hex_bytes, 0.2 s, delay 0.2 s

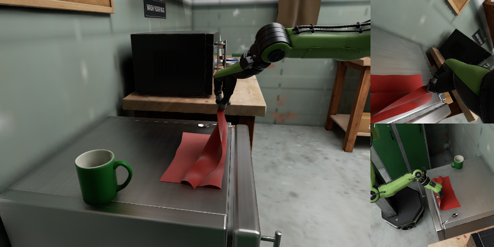R 106 219 691, -9 99 14, -63 -16 76, 0, tips 16 42 126, 22 52 126, 4 55 127, -13 47 121. Camera 354, -1 37 93, 100 2 0

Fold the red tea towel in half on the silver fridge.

80381C80A7FE806812FEF800800800800800800800800800800800800
